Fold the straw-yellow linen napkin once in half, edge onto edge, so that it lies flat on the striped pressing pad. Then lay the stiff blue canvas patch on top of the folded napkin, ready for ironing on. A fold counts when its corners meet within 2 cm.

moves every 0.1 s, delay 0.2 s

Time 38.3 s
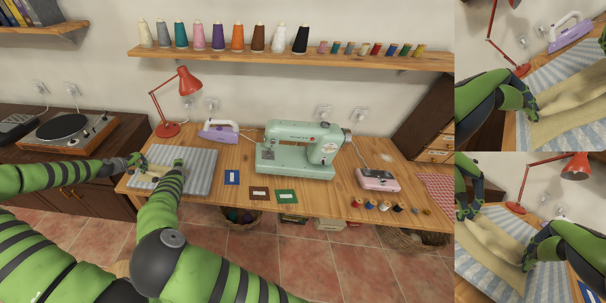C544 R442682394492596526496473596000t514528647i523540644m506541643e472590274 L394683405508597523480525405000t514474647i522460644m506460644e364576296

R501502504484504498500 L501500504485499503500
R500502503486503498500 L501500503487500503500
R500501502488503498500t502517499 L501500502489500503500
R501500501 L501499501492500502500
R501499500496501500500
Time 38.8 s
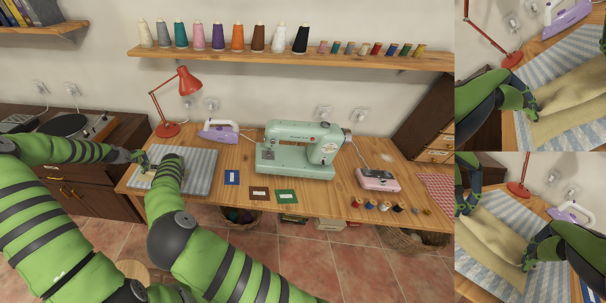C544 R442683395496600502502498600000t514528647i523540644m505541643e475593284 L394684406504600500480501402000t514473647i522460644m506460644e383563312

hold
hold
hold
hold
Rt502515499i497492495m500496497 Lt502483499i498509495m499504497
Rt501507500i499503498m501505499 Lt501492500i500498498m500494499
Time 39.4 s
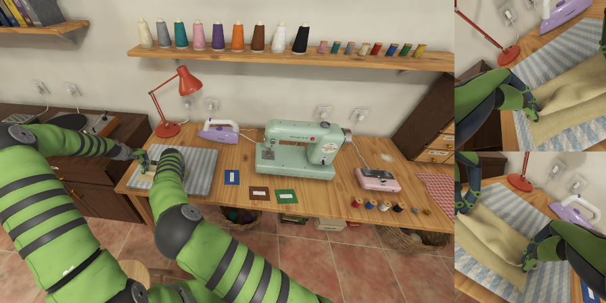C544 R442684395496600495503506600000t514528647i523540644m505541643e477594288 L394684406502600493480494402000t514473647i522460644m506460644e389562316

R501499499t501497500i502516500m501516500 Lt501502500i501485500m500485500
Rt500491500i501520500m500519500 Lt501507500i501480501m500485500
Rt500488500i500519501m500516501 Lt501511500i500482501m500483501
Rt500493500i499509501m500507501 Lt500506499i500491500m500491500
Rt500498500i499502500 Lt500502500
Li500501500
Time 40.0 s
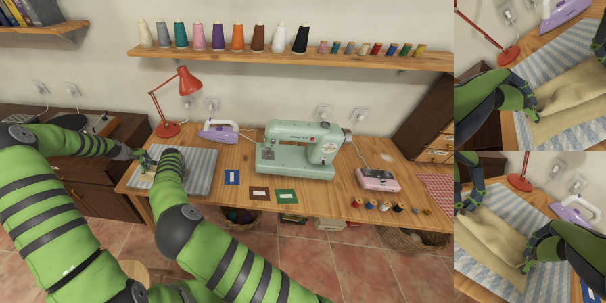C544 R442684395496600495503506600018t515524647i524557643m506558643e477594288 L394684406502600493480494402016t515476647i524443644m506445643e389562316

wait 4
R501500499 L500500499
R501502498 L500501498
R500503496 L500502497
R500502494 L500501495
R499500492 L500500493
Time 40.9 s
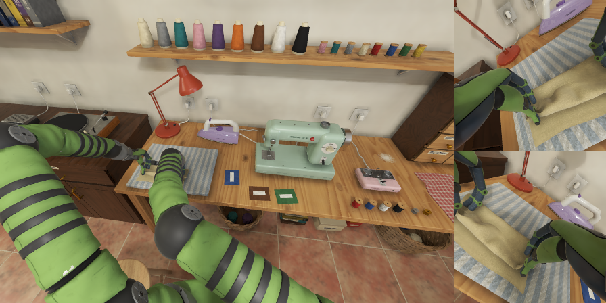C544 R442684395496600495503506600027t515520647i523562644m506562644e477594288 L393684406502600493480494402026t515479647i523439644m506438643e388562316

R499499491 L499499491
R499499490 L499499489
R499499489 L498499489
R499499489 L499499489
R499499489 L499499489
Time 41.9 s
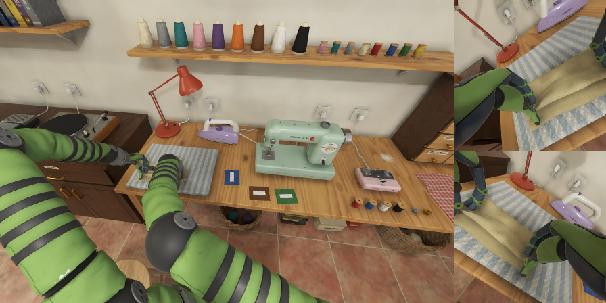C544 R441685388496600495503505600027t515520647i523562644m506562644e475591282 L392685399502600493480494402026t515479647i523439644m506438643e386560311

hold
hold
hold
R501495500 L501495500
R501491501 L501490501
R502487505499501500500 L502487504499500501500
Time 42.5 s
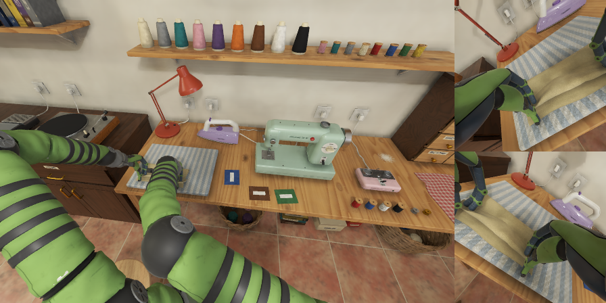C544 R440685386496600495503506600027t515520647i523562644m506562644e474591280 L392685397502600493480494402026t515479647i523439644m506438643e385560310

R502486509 L503486507
R503487514 L504486512
R503488518499500501500 L504487516
R504490522 L505489521499500500500
R505492526498501501500 L506492524
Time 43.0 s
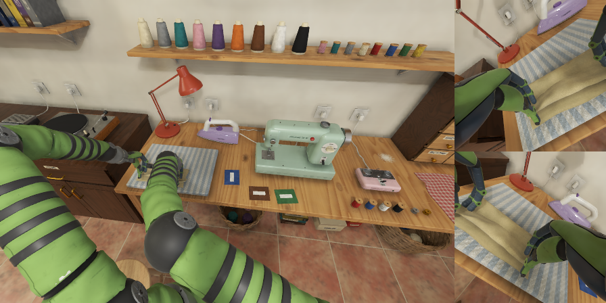C544 R441681388496600494504506600027t515520647i523562644m506562644e476590282 L392681399501600492480493402026t515479647i523439644m506438643e388557311

R505495527e510517528 L507495526498500501500
R505498527e511519529 L506498526e516508524
R505502525499501500500e511520527 L506501524
R505504523499501501500e512519527 L505502521499500501500
R504506519e510519524 L505505517
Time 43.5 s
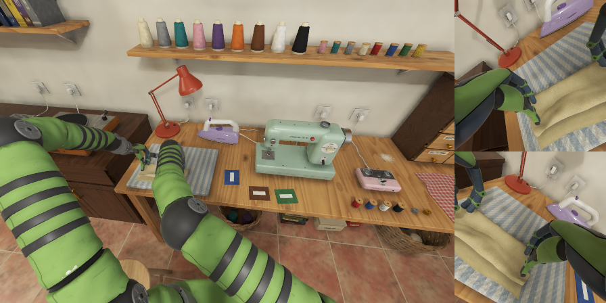C544 R442678399496600491505509599027t515520647i523562644m506562644e480594292 L394678409501600490480491403026t515479647i523439644m506438643e394559318

R503507515499500501500 L504506513
R502506510 L503507508499500500500
R502506505499500500500 L501506504
R501504502 L501504502
R501501500
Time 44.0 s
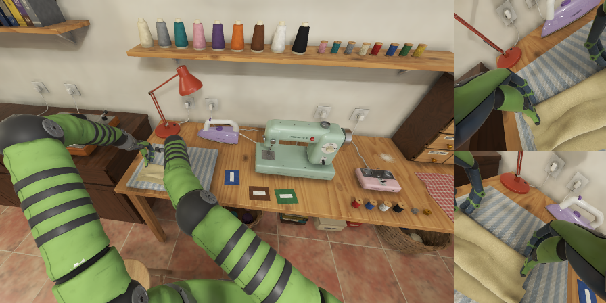C544 R442680409495599490504511599027t515520647i523562644m506562644e484600304 L394680418500599489481489402026t515479647i523439644m506438643e397562326

hold
hold
hold
R501500499 L500499499
R501502500 L499501499
R501504501 L499503500
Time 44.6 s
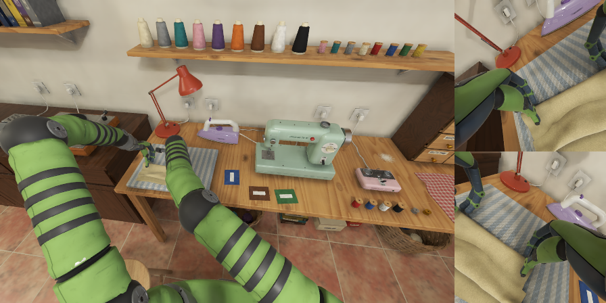C544 R443682407495599489505511599027t515520647i523562644m506562644e485602302 L396682417500599488480489403026t515479647i523439644m506438643e397564325

R501504501 L500504500
R501504500 L500504500
R501503499 L501503499
R501503498 L501503499
R501503499 L501502499
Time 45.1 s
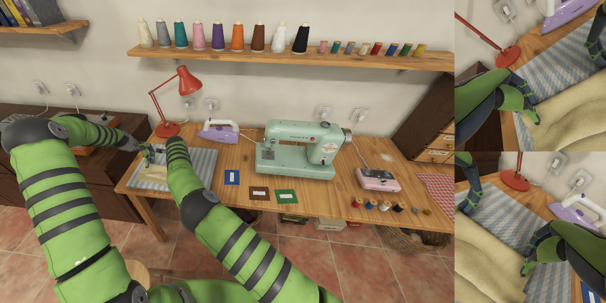C544 R442683411495599489504511599027t515520647i523562644m506562644e485602306 L394683419500599488481489402026t515479647i523439644m506438643e396565328

R501502499 L501502499
R501501499 L500501499
R501501499 L501501499
hold
R501501499 L501500499
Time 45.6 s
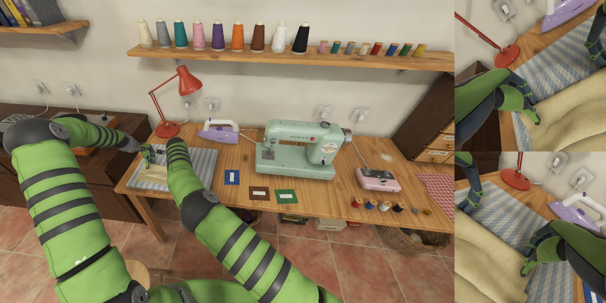C544 R442685411495599489504511599027t515520647i523562644m506562644e485603306 L394685419500599488481489402026t515479647i523439644m506438643e396566328

L500500499
R501501499 L500501499
R501501499
R501502498 L501501499
L501501499
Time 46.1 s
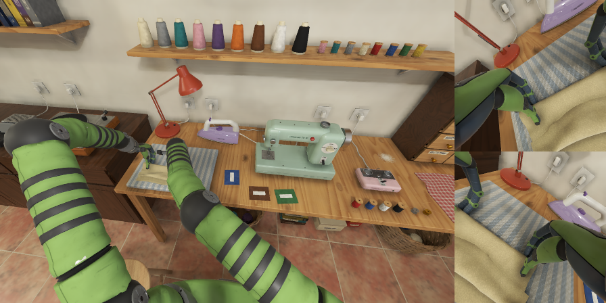C544 R444686408495599489505511599027t515520647i523562644m506561644e485604303 L395686417500599488480489403026t515479647i523439644m506438643e396567326

R501502498m500501500 Li500499500
R501499499 L501498499
hold
Li500498501
Ri500500501
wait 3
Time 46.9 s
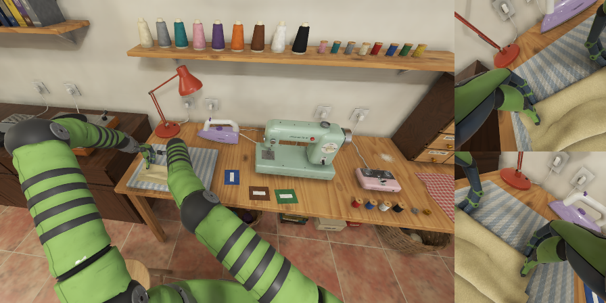C544 R443686408495599489505511599026t515520647i523561644m506562643e485604303 L395686417500599488480489403026t515480647i523439644m506438643e396567327

R501500498 L500500499
L500501499
R501501498
L501501498
hold
Ri500501500 Li501499500
R501501498
hold
Ri500501500
Li500499501
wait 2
Rt500505499i500496500m500496500 Lt500496499i500504500m500504500
Rt500505499 Li500505500
Rt500505500i500496500m500496500 L501502498t500495500m500504500
Rt500505499i500496500m500496500 Lt500495499i500505500m500504500
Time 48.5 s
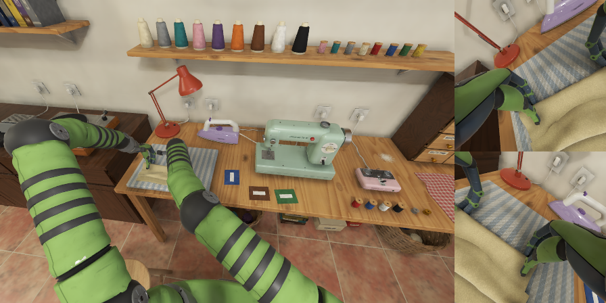C544 R443686408495599489505511599022t515523647i523560643m506560643e485604303 L395686417500599489480489403022t515478647i523440644m506440643e396567327

R501501499t500505499i500496500m500496500 Lt500495499i500504500m500504500
Ri500496500m500496500 L500501499i500504500m500504500
Rt500505499i500496500m500496500 Lt500502500i500505500m500504500
R501502499t499500500i500496500m500496500 Lm500504500
Rt500499500i500496500m500496500 Li500505500m500504500
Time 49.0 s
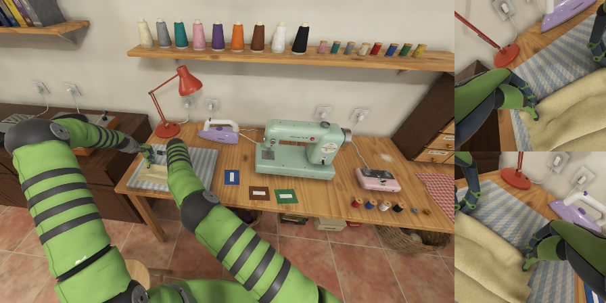C544 R443686408495599489505511599009t515530646i523554643m506554643e485604304 L395686417500599488480489403010t515471646i523447644m506446643e396567327

Ri500495500m500495500 Li500505500m500504500
R502501499i500495500m500495500 Li500505500m500505500
Ri500495500m500495500 Li500505500m500505500
Ri500495500m500495500 Li500505500m500505500
Ri500495500m500495500 Lm500505500
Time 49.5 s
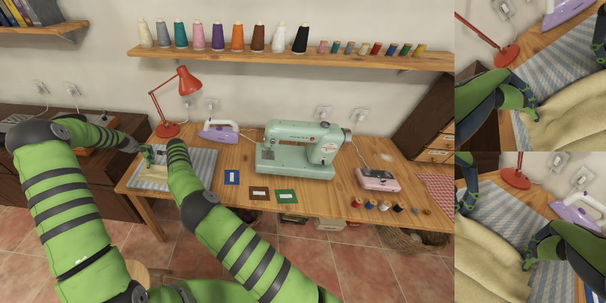C544 R443686408495599489505511599002t515531646i523547644m506548644e485604304 L395686418500599488480489403006t515474646i524454644m506452644e396567327

Rt500502500i499499499m500499500 Lt499498500i499501499m500500499
R501502499t500507500i498497498m500499499 Lt500493500i498503498m500501499
Rt500512499i498495497m500498498 Lt500489500i498505498m500501499
Lt500489500i498506498
Ri499494497
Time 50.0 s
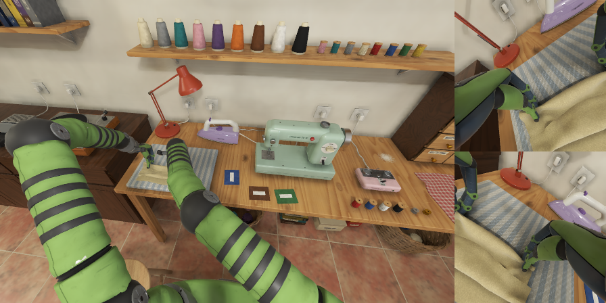C544 R443686408495599489505511599000t515530646i523545644m506544644e485604304 L395686417500599488480489403001t515473646i523458644m506456643e396567327

Li498506497m500502499
hold
hold
hold
hold
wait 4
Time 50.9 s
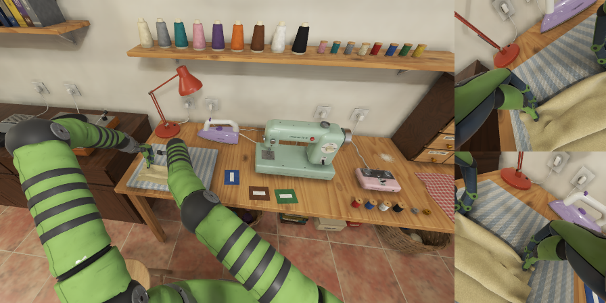C544 R443686408495599489505511599000t515531646i524544644m507544644e485604304 L395686417500599488480489403000t515472646i523458644m506457643e396567327

hold
hold
hold
hold
hold
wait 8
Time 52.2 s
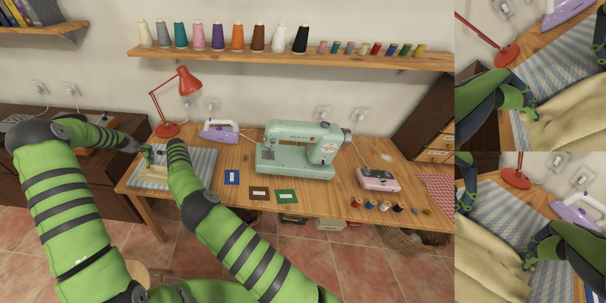C544 R443686408495599489505511599000t515531646i524544644m507544644e485604304 L395686417500599488480489403000t515472646i523458644m506457643e396567327

hold
hold
hold
hold
hold
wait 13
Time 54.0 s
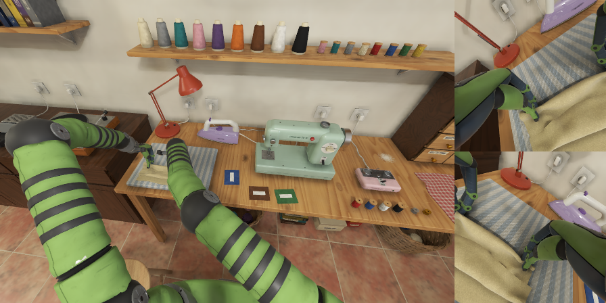C544 R443686408495599489505511599000t515531646i524545644m507544644e485604304 L395686417500599488480489403000t515472646i523458644m506457643e396567327

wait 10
R502499499t501513499i498493497m499496498 L501499498t501488500i498507497
R502497498t501519498i497490495m499494497 L501497498t501481499i497510495m499504498
R502493497501501500500t501520498i496489495 L500493497501500500500t501480498i497511494
R501489495502500500500t501520498 L500489495502500500500i496511494m500505497
R499486493503500500500 L499486493503500500500t502481498
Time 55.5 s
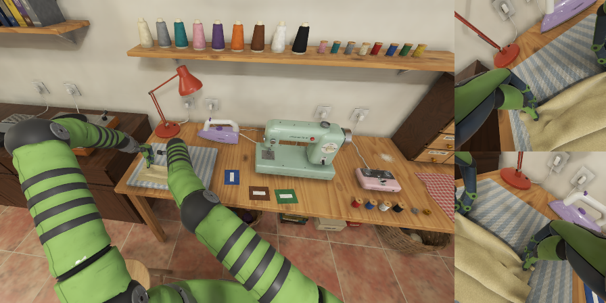C544 R444686408495599489505511599000t515532646i524544644m506544644e485604304 L395686417500599488480489403000t515472647i523458644m506457643e396567327

R499484490503500500500t502520498 L499485491503500500500t502481498i495512494m500506497
R499483489503500499500i498488494 L499483490503500499500
R498482488503500499500 L499482488503500499500
R498483486503500499500 L498482486503500499500
R498483485503500500500i496489495m500493497 L498482485503500500500
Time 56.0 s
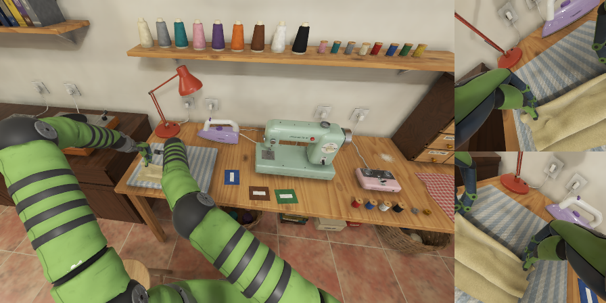C544 R443680405495600493506508600000t514532646i524544644m506544644e482599298 L395680414501600492480492402000t514470646i523458644m506457643e395563322

R498483485503500500500 L497483485503500500500
R498483485503500499500 L498483485503500499500
R498483485503500499500t502521498 L498484485503500499500
R498483485503500499500 L499484485503500499500
R498485485503500499500 L499484486
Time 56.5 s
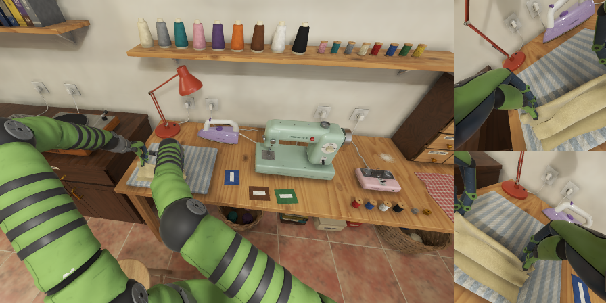C544 R442674400496600497506503600000t514532646i524543644m507544644e479592290 L394674409502600496480497402000t514470646i523458644m506457643e392557314

R499486486 L499485486502500500500
R498487487 L498486488
R499488488 L498488488
R499490490 L499489490
R500491492 L500492492
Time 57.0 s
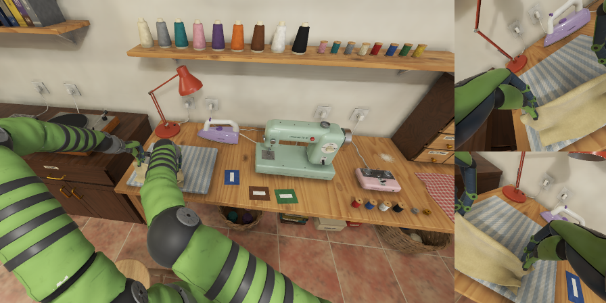C544 R441668395497600500506500600000t514532646i524543644m507544644e477588283 L393668404502600500480500402000t514470646i523458644m506457643e390553306

L500494495
hold
hold
hold
hold
hold
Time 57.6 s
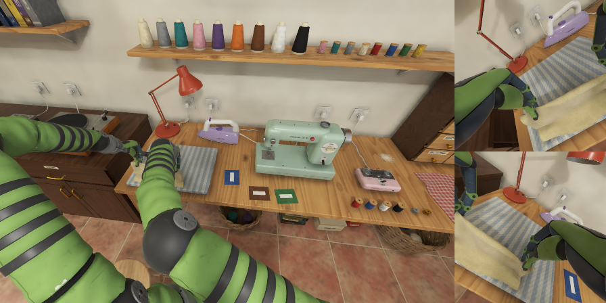C544 R440666392497600500506500600000t514532646i524543644m507544644e476585280 L392666402502600499480500402000t514470646i523458644m506456643e390550303

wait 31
R501499502 L501498501
R502500505 L501497504500500499500
R503502509 L502500509499500499500
R504505512 L503504512499500500500
R504509515499500501500 L504508514498500501500
R505512517498500501500 L505511516498500501500
R504514517497500501500 L505514517497500501500
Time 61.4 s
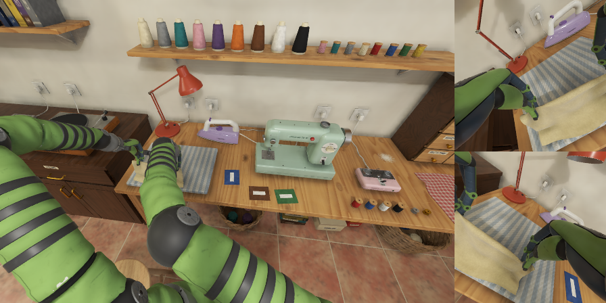C544 R441667396497600500506500600000t514532646i524543644m507544644e477587283 L393666405503600498480499402000t514470646i523458644m506456643e390552306

R505516518496500501500 L505516518497500501500
R504516518496500501500 L505517518496500501500
R505517518496500501500e511522529 L504517518496500501500
R505517517495500502500e512524529 L504516518495500501500
R505517516495500502500 L504516517495500502500
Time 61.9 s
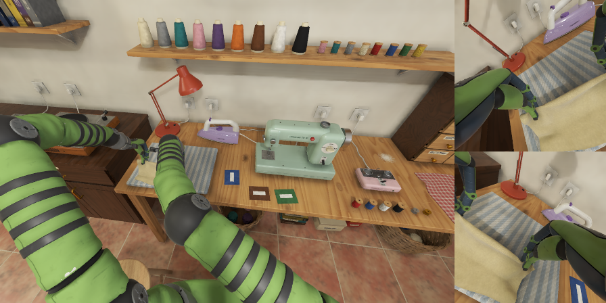C544 R442673402496600495506505600000t514532646i524543644m507544644e481592293 L394672411502600494480495402000t514470646i523458644m506456643e393557315

R505516516494500502500 L505516517495500502500
R504516516495500501500 L505516516495500502500
R504515515495500501500 L504514514495500501500
R504514513495500501500 L503513512495500501500
R503511510496500502500 L503510510496500501500t502481499
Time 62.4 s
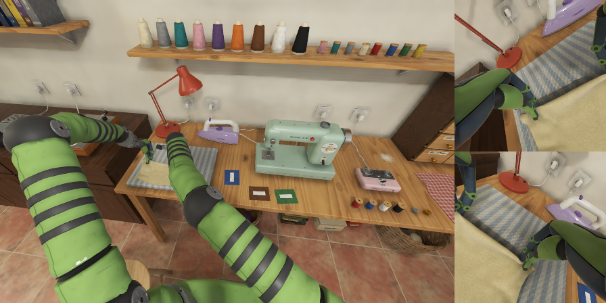C544 R444681410494599487506514599000t514532646i524543644m507544644e487602305 L396681419500599486480486403000t514470646i523458644m506456643e398564326

R503508508497500501500 L502508509497500501500
R503505505498500501500 L502504507498500501500
R503503504498500501500 L502503505
L501501502499500500500
hold
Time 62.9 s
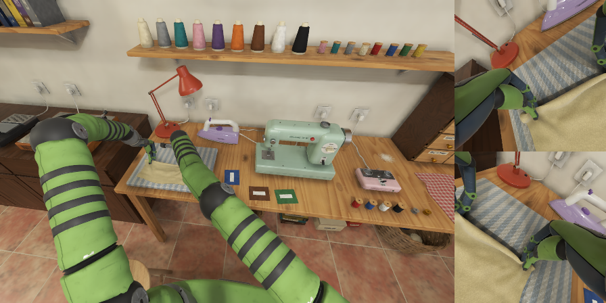C544 R443685417493598482504519598000t514532646i524543644m507544644e494611318 L395684425499598480481481404000t514469647i523458644m506456643e401570335

hold
hold
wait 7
R502498499501500500500t502520498 L501498500501500500500i496512494
R502498500502500499500t501512500i497497497m499500498 L501498500502500500500t501489499i498504496m500500498
R501497501504499499500t501497501i500510500m500511500 L501498501503500500500t501503500i500489499m500488500
